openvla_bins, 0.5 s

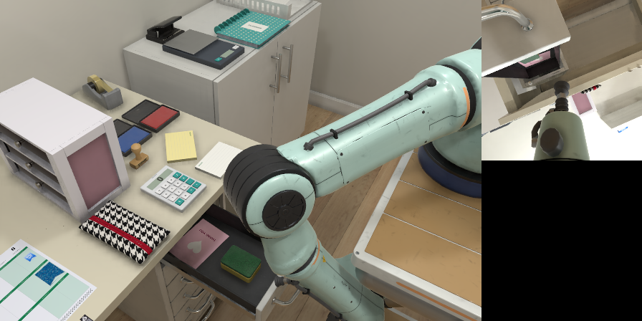R 82 270 876, -82 22 53, -40 46 -80, 40. Camera 1458, 0 -74 -68

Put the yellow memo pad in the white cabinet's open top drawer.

100 43 123 111 149 75 255
